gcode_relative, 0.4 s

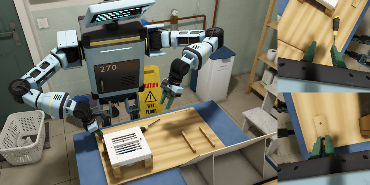R 349 -155 34, -3 34 -94, 100 7 0, 9. L 389 190 196, 14 -39 -91, -94 -35 1, 40. Base. Camera 1322 -148 988, -79 17 -59, 24 97 -3

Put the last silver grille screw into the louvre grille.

T1 G91 G1 X0.0 Y-0.1 Z2.1 A0.0 B0.0 C0.0 S6.2
